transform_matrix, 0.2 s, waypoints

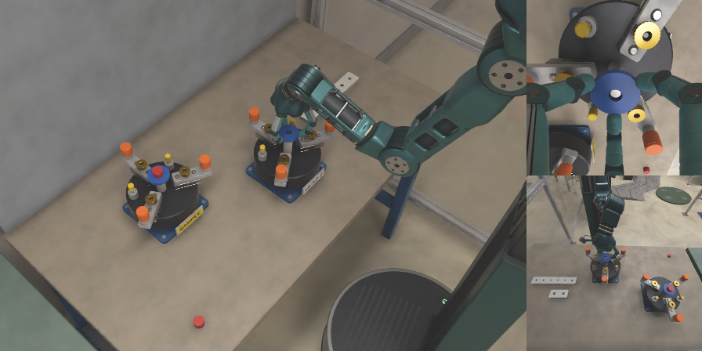R 502 -42 167, 0 0 -100, -74 67 0, 50, tips 0 -32 152, 30 17 152, -30 17 152. Camera 120 824 1221, 28 -53 -80, -88 -48 1
matrix: -0.671 -0.742 0.004 0.502 -0.742 0.671 0.001 -0.042 -0.004 -0.002 -1.000 0.167; gripper: 0.050; thumb: 0.000 -0.032 0.152; index: 0.030 0.017 0.152; middle: -0.030 0.017 0.152

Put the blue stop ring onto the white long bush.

matrix: -0.671 -0.741 0.005 0.502 -0.741 0.671 0.001 -0.043 -0.004 -0.003 -1.000 0.159; gripper: 0.036; thumb: 0.000 -0.022 0.149; index: 0.017 0.010 0.147; middle: -0.017 0.010 0.147
